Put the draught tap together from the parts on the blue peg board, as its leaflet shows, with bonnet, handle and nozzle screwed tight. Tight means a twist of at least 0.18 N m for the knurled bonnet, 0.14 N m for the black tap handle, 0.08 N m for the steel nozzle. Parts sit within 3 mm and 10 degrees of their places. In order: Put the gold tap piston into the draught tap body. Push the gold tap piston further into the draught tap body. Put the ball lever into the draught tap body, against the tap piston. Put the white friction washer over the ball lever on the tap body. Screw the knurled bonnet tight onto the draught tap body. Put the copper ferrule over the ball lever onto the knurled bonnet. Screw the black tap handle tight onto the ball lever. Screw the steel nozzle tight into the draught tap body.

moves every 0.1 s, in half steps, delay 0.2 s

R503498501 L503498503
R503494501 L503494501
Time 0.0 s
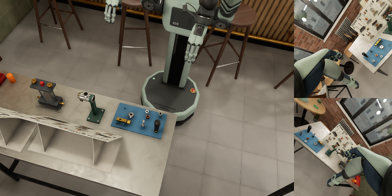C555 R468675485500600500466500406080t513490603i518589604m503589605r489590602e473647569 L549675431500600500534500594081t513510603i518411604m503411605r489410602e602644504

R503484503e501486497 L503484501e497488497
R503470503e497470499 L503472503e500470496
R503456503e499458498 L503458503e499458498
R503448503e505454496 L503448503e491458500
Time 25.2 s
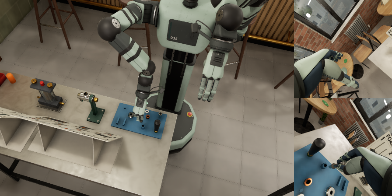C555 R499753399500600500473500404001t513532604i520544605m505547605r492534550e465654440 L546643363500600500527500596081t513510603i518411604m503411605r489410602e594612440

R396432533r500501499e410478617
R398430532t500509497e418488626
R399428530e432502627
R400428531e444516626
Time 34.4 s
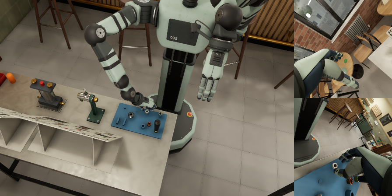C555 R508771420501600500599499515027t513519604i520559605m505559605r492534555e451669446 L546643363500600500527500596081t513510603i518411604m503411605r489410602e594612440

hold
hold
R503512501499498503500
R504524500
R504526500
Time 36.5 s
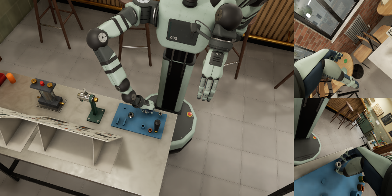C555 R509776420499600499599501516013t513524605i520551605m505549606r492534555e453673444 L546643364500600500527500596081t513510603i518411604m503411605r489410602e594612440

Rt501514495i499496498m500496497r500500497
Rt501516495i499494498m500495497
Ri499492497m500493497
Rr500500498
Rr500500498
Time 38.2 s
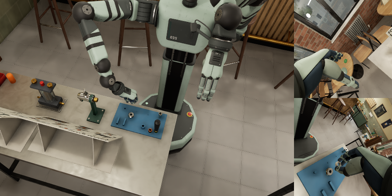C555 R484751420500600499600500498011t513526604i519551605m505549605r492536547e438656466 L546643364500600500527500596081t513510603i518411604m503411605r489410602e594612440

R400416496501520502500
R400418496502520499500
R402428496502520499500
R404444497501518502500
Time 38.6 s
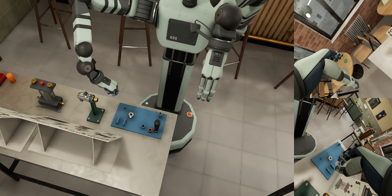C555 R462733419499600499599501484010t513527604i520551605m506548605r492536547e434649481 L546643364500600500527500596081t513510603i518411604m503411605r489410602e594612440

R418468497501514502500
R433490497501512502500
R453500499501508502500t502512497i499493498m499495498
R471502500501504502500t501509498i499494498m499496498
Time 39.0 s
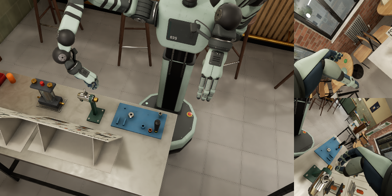C555 R441721418500600499596500471010t513527604i520551605m506548605r492536547e434645485 L546643364500600500527500596081t513510603i518411604m503411605r489410602e594612440

R487500501
hold
Rt501510497m500497498
hold
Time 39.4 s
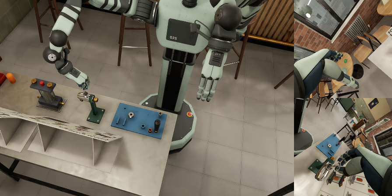C555 R433722417499600500594501467011t513526605i520551605m505548605r492536547e435646483 L546643363500600500527500596081t513510603i518411604m503411605r489410602e594612440

hold
hold
hold
R503500501
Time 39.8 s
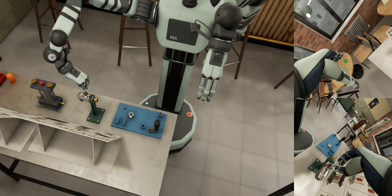C555 R433721417499600500594501467011t513526605i520551605m505548605r492536547e435646483 L546643364500600500527500596081t513510603i518411604m503411605r489410602e594612440

R504504500
R506506499
R506506499
R504506500
R503506501
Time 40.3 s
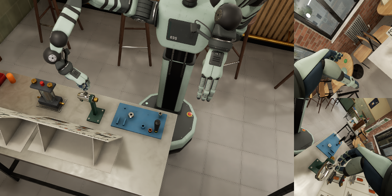C555 R433723417499600500594501467011t513526604i520551605m505548605r492536547e434646483 L546643364500600500527500596081t513510603i518411604m503411605r489410602e594612440

R503506501
R503508503
R503508503
R503508503
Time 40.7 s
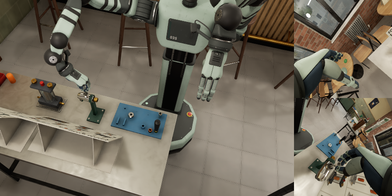C555 R433724417499600500594501467011t513526604i520551605m505548605r492536547e434647482 L546643364500600500527500596081t513510603i518411604m503411605r489410602e594612440

R503508501
R503508503
R503508503
R503510503
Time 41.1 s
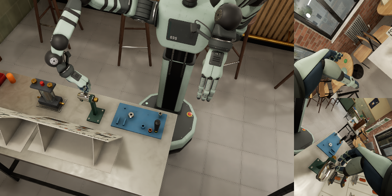C555 R434727417499600500594501467011t513526604i520551605m505548605r492536547e434648482 L546643364500600500527500596081t513510603i518411604m503411605r489410602e594612440

R503510503
R502508504
R502508504
R503508501498502501500
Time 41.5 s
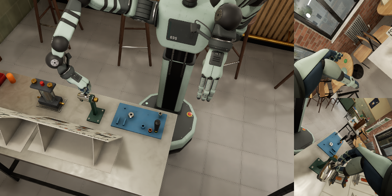C555 R434729417499600500594501467011t513526604i520551605m505548605r492536547e433649482 L546643364500600500527500596081t513510603i518411604m503411605r489410602e594612440

R503508501
R503508503500500500500
R503508503
R505508502
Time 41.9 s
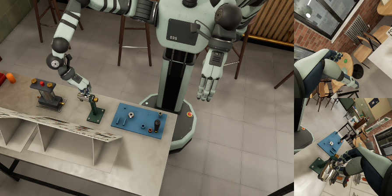C555 R433731417499600499594501466011t513526604i520551605m505548605r492536547e433650482 L546643364500600500527500596081t513510603i518411604m503411605r489410602e594612440

R504508500
R503508501m500498499
R501506502
hold
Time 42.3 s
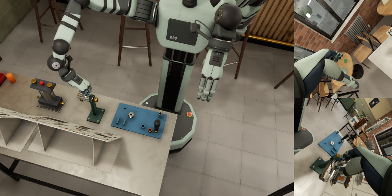C555 R434733417499600500594501467011t513526604i520551605m505548605r492536547e433651481 L546643364500600500527500596081t513510603i518411604m503411605r489410602e594612440

Rt501512497i499493498m500497500
Rt501513496i499492497m500496499
Rt502514495i499491497
Rt501507498i499496499m500498499
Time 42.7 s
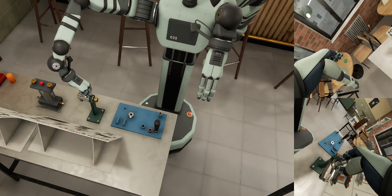C555 R434734417499600499594501467011t513526604i520551605m505549604r492536547e433652481 L546643364500600500527500596081t513510603i518411604m503411605r489410602e594612440

R502500504t500499500i499500500m499500500
Ri499501500m500501500
R503498503t500499500i500501500m500501500
Ri500502500m500502500
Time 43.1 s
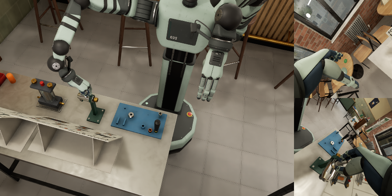C555 R434734417499600499594501467012t513526604i520552605m505549605r492536547e433652481 L546643364500600500527500596081t513510603i518411604m503411605r489410602e594612440

Rt500499500m500502500
Rt500495500i500505500m500506500
Rt500492500i500508500m500513501r500499504
R503498501t500490500i500511500m500514501r500498505
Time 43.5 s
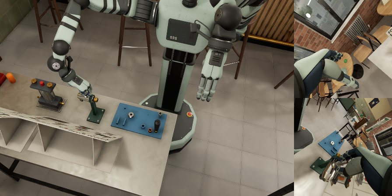C555 R434734417499600500594501467015t513524605i520553605m505550604r492536547e433652481 L546643364500600500527500596081t513510603i518411604m503411605r489410602e594612440

Rt500490500i500511500m500513501r500498506
Rr500499505
hold
R503490503r500500502
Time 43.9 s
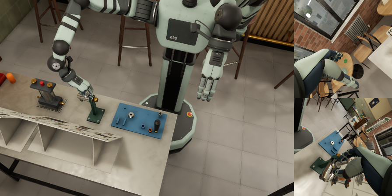C555 R434734417499600500594501467038t512514605i520565605m505565605r492534552e433652481 L546643364500600500527500596081t513510603i518411604m503411605r489410602e594612440

R503470503e501496502
R504454500
R509444500500502500500
R526450499500506500500
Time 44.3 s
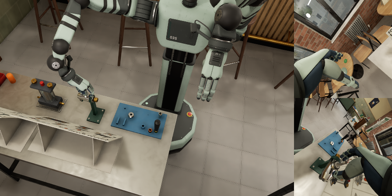C555 R434732417499600500594501467045t512510605i520568605m505568606r492534555e433651482 L546643363500600500527500596081t513510603i518411604m503411605r489410602e594612440

R554468498500512500500
R578496498500520500500
R595528497500528500500
R600558497500534500500
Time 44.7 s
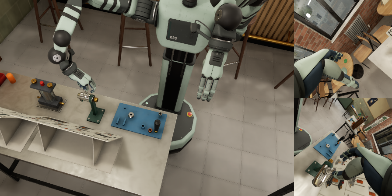C555 R439722416499600500593501462045t512510605i520568605m505569606r492534555e433647486 L546643364500600500527500596081t513510603i518411604m503411605r489410602e594612440

R594582495499536498500
R590598495499536498500
R588604496499536498500
R587602498500536500500
